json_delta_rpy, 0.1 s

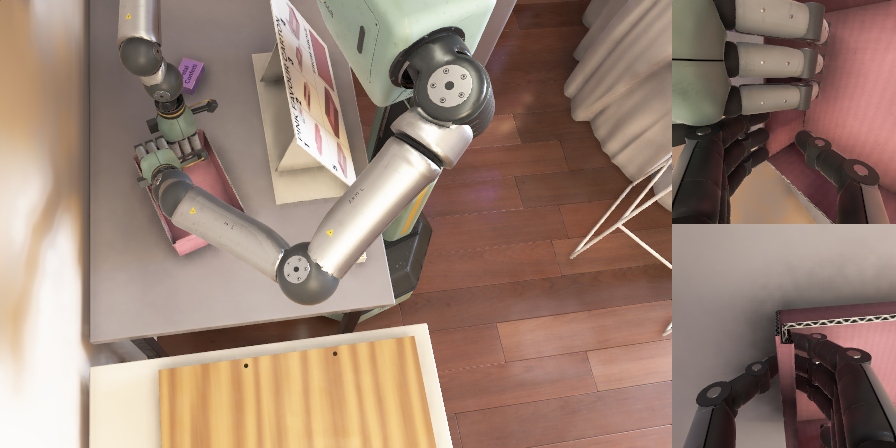R 433 -141 21, 0 7 -100, -2 100 7, 3, tips 0 -10 142, 23 11 145, 0 11 145, -23 10 145. L 503 -111 65, 1 -72 -70, 0 70 -72, 24, tips 0 20 145, 23 -22 147, 0 -22 147, -23 -22 147. Base. Camera 534 605 1285, -24 -31 -92, -89 45 8

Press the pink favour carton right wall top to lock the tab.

{"right": {"grip": 0.00}, "left": {"position": {"x": 0.1, "y": 0.4, "z": -0.9}, "grip": 0.08, "index": {"index_x": 0.0, "index_y": 1.8, "index_z": -0.5}}}
